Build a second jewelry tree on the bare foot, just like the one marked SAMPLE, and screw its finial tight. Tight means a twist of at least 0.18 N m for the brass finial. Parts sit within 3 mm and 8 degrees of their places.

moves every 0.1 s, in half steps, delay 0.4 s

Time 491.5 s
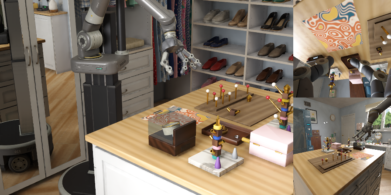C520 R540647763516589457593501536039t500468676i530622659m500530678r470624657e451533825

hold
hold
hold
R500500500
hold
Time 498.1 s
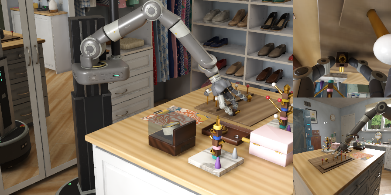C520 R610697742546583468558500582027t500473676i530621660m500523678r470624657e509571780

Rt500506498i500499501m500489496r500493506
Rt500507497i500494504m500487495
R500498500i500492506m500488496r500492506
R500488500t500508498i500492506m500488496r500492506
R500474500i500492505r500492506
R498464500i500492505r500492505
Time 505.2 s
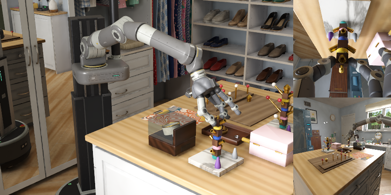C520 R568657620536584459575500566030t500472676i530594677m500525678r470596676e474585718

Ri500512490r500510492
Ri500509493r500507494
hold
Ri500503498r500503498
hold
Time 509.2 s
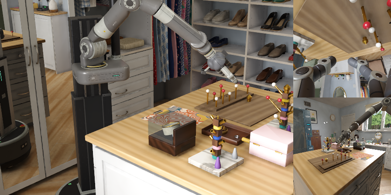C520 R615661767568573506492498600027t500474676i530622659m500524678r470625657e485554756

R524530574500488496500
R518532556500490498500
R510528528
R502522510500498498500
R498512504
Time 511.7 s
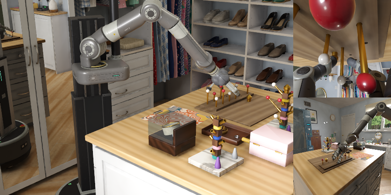C520 R624689793569571516477500597020t500477676i530622660m500520678r470625657e507570773

Rt500504500m500495500
Rt500504500m500495500
Rt500504500m500494500
R500498500t500501500m500498499
R500488500t500503499i500502498m500494497r500497503
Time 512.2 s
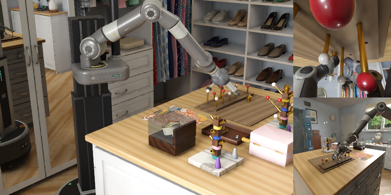C520 R624689793569571516477500597008t500483676i530621660m500514678r470625657e507570773

R500476500t500506497i500498502m500489494r500493506
R498466500t500507497i500494505m500488495r500493506
R498466500t500508497i500492506m500488495r500492506
R500478500i500492506r500492506
Ri500493505r500492506
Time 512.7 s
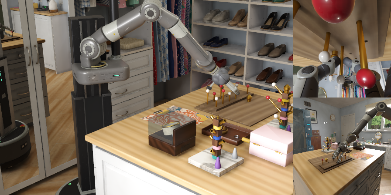C520 R624687793569571516477500597004t500484676i530620661m500511678r470623659e506569772

Ri500494504r500492505
Ri500495503r500492505
R498498500i500496503r500492505
R496486508500500502500i500496502r500492505
R492472520500500506500r500492504
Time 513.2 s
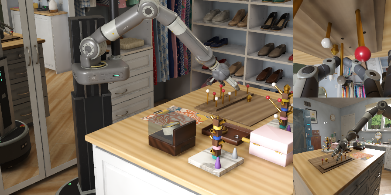C520 R624682793569571516477500597003t500485675i530610669m500511678r470611668e504566771

R486456538498500510500i500499500r500495502
R480444556496500514500i500497501r500497501
R476434572496500516500i500495502r500496502
R474430576496500520500
R474428578496500522500i500494503
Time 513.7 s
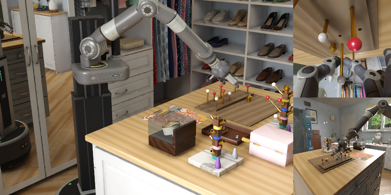C520 R622676797566574516477499597003t500485675i530604672m500511678r470599675e501563771

R473430580496500522500
R473430580494500522500
R473430580494500522500
R473430580496500522500
R473432580496500522500
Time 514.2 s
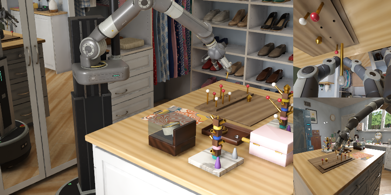C520 R614658818552584512478499597003t500485675i530597675m500511678r470595676e496554779

R473432582496500522500
R473432580496500522500
R476440572496500518500
R480450560496500514500
R486464544498500510500
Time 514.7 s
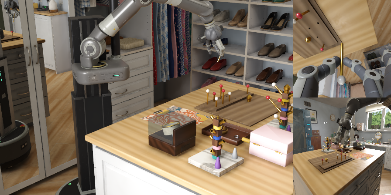C520 R606637841532594508477499597003t500485675i530596676m500511678r470595677e496553792

R490478528498500506500
R496490512
hold
hold
hold
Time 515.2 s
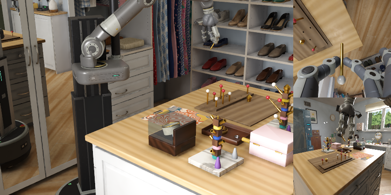C520 R601627854523597505477500597003t500485675i530596676m500511678r470595677e498556803

R498500500 B500500499
B496500493
B489500481
B481501467
R498498500 B473501455
R500500496 B467502446
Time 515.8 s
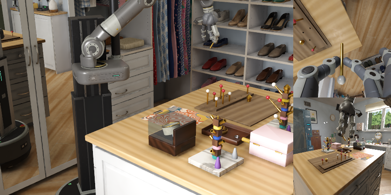C520 R602627852523597505479500598003t500485675i530596676m500511678r470595677e498556803

R500500500 B463502437
R500500498 B460502432
B457503428
R498498500 B457503426
B458503430
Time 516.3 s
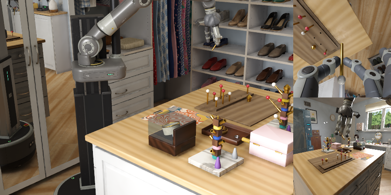C520 R603627831524597500499500600003t500485675i530596676m500511678r470595677e492556804

B461503435
B465502442
R500500500 B471502452
B478501462
R500500500 B485501474
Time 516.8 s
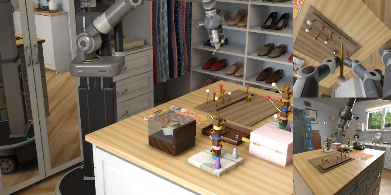C520 R597627804523597494526500597003t500485675i530596676m500511678r470595677e484556808

B493501487
R500500502 B502501492
B512500486
B522500472
R496498490 B532499459
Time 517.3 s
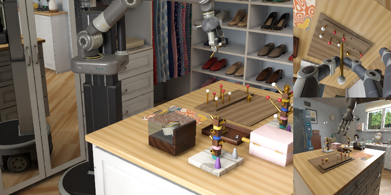C520 R594627795522597492536500593003t500485675i530596676m500511678r470595677e480556810

B541498448
B548498440
R496500496 B555497433
B559496427
B562496423
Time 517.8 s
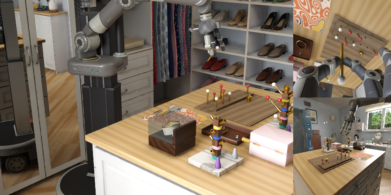C520 R582627763521597489546501589003t500485675i530596676m500511678r470595677e471556791

B564495423
B563495424
B560496429
B556496434
R502498506500500500500 B551496439
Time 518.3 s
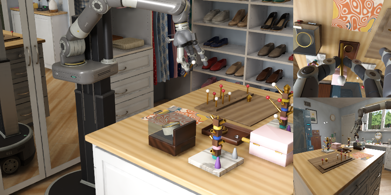C520 R537627692517597484568500573003t500485675i530596676m500511678r470595677e438556749

R500498502 B544497449
B535498461
R506498506 B525499472
B515499484
R506498506
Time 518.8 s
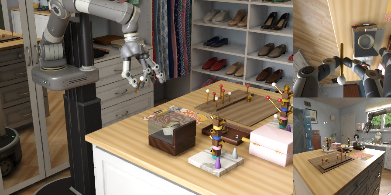C520 R481627640513597481584499554003t500485675i530596676m500511678r470595677e400556721

R506500504i500499500m500489496 B504499503
B508499510
B514499517
B519500524
B525500532
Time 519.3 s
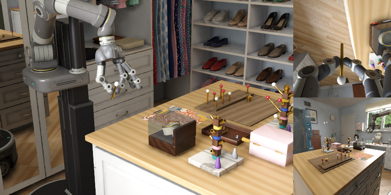C520 R469627632512597480587500550003t500485675i530595676m500511678r470595677e390556715

R504500504 B530500538
B535501544
B539501550
R502498502500498500500 B544502555
B548502560
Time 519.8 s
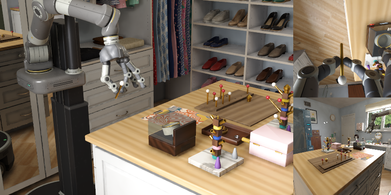C520 R474627634514597481581500558003t500485675i530594676m500511678r470595677e388556710

B552503564
B556504569
B560504572
B562505574
R498500498 B565505578
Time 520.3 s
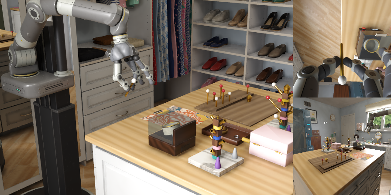C520 R486627642518597485566500575003t500485675i530594676m500511678r470595677e385556698

B567505579
R500500500 B568506580
B570506582
B571506581
B572506582
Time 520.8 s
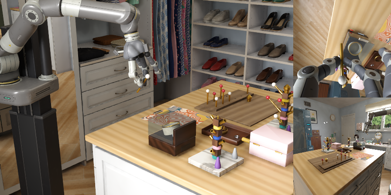C520 R498627656521597490542500591003t500485675i530594676m500511678r470595677e385556681

B571506582
B571506581
B570506580
B569506579
B568506577
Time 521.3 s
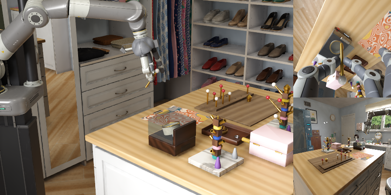C520 R506627676523597498510500599003t500485675i530594676m500511678r470595677e392556663

B566505574
B563505571
B560505569
R500500502 B558505566
B554504560
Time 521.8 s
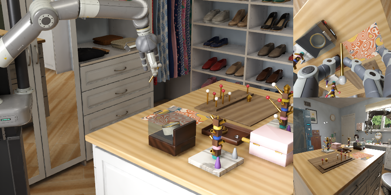C520 R508627693523597504483500598003t500485675i530594676m500511678r470595677e403556648

B550504555
B546503552
B541503546
R500498498 B537503540
B533502533
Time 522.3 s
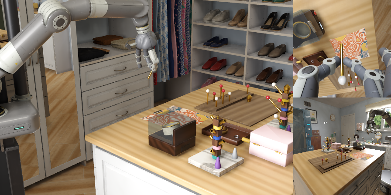C520 R505627710521597510456500590003t500485675i530594676m500511678r470595677e415556639

R500500498 B527502526
B522501521
R498500502 B517501514
R500498498 B512501509
B506501505
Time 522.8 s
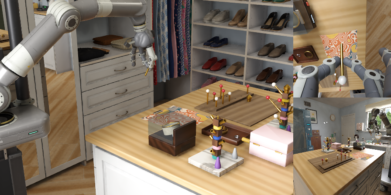C520 R502627719519597513444500583003t500485675i530594676m500511678r470595677e423556635

B503501503
B508501507
B519501512
B530501513
R506500494500502500500 B539501514
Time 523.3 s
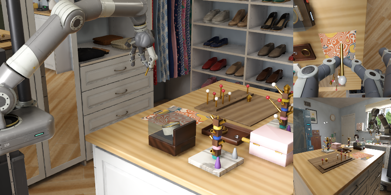C520 R501627719519597514441500581003t500485675i530594676m500511678r470595677e427556633

B547501518
B554501521
R498500500 B559501524
B563501528
B565501530
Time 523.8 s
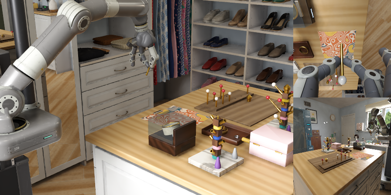C520 R504627719518597515435500576003t500485675i530594676m500511678r470595677e437556626

B565501531
B564501531
B561500530
B556500528
B549500527
